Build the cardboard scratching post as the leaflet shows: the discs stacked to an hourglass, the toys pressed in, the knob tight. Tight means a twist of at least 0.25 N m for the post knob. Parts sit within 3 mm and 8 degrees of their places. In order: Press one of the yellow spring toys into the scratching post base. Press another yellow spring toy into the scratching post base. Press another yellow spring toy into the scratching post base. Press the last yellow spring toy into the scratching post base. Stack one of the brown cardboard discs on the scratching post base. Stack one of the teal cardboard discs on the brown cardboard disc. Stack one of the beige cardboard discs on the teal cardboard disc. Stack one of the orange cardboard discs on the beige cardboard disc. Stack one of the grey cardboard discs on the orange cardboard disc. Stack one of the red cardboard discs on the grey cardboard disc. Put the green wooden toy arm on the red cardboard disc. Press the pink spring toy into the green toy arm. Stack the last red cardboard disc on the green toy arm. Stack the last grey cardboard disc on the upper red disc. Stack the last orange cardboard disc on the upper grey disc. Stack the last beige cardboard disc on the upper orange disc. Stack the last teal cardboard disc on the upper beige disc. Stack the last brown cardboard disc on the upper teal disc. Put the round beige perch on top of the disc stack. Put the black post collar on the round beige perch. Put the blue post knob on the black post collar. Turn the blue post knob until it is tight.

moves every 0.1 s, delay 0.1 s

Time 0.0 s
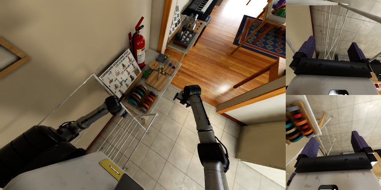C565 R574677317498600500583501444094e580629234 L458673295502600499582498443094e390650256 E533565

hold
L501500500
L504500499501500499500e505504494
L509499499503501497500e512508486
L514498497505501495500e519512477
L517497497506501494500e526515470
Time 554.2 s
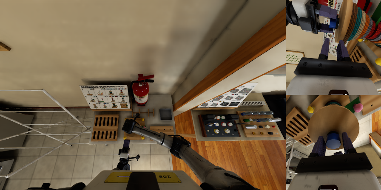C569 R479712257498600499593502462058e555661226 L470709231510502600497600498024e413651165 E500569

hold
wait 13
R500500500500498500500
R500500500500492500500
R500500500500485500500
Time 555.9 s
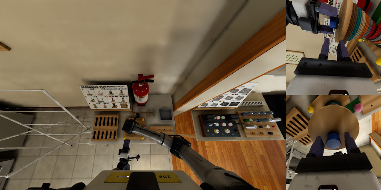C569 R479712257498600499594502465060e555661227 L470709231510502600497600498024e413651165 E500569

R500500500500483500500
R500500501500490500500
hold
R501500500
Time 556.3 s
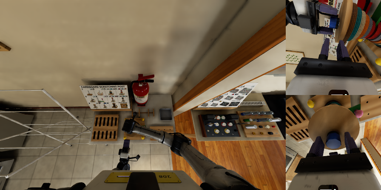C569 R478712257498600499598502482060e556660229 L470709231510502600497600498024e413651165 E500569

R501500500500500500500
hold
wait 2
R500500500500500500460
R500500500500500500460
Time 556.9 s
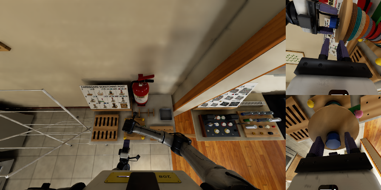C569 R479712257498600499598502482060e556660229 L470709231510502600497600498024e413651165 E500569

R500500500500500500460
hold
R500500500500500500460
R500500500500500500460
R500500500500500500460
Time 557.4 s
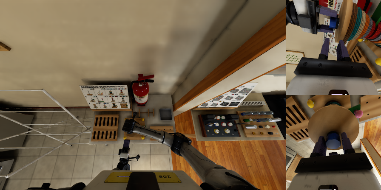C569 R478712257498600499598502482040e556660229 L470709231510502600497600498024e413651165 E500569

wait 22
R500500500500501500500
R500500500500505500500
R500500500500509500500
R500500500500500500500
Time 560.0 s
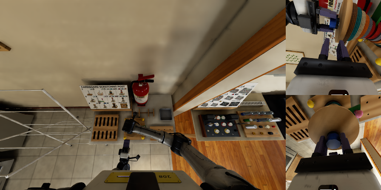C569 R478712257498600499598502480039e556661228 L470709231510502600497600498024e413651165 E500569

R500500500500496500500
hold
hold
hold
R500500500500498500521
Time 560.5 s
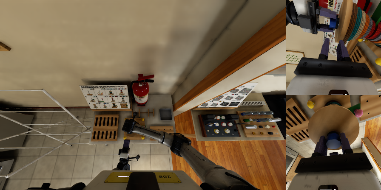C569 R478712257498600499598502480039e556661229 L470709231510502600497600498024e413651165 E500569

hold
hold
hold
hold
hold
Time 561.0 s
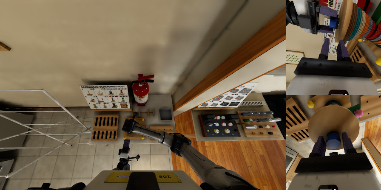C569 R478712257498600499598502481058e556661229 L470709231510502600497600498024e413651165 E500569

R500500500500499500500
hold
hold
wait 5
R500486500 L497500495500500500536
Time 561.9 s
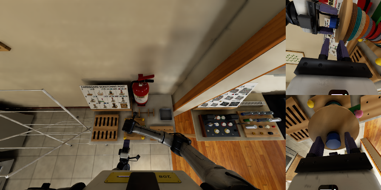C569 R478712257498600499598502482060e556660229 L470709231510502600497600498024e413651165 E500569

R501473499 L493500491
R510469498 L491501488
R521473496 L491501489
R532479494e530500498 L492500488
